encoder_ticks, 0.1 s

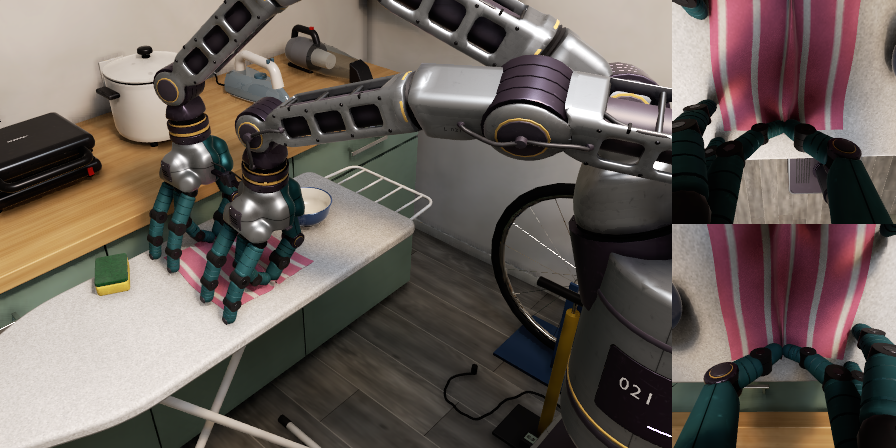R joints 58 40 -13 74 1 51 -66, 342 -904 906, -2 6 -100, 100 -3 -2, 0, tips 0 -17 230, 37 124 232, 0 9 232, -37 125 231. L joints -63 96 13 34 -20 64 73, 354 -694 908, -2 -12 -99, -100 2 2, 0, tips 0 13 229, 37 -124 232, 0 -9 231, -37 -124 232. Torso joints 164. Camera 963 127 1709, -58 -59 -56, -70 71 -2
2705,2507,1899,2886,2061,2633,1302,0,0,-17,230,37,124,232,0,9,232,-37,125,231,1330,3138,2200,2434,1818,2776,2880,0,0,13,229,37,-124,232,0,-9,231,-37,-124,232,164

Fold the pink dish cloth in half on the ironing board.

2707,2496,1901,2895,2062,2628,1298,0,0,4,220,37,125,232,0,-23,214,-37,124,232,1329,3134,2200,2432,1819,2783,2879,0,0,-7,219,37,-124,232,0,22,214,-37,-124,232,164
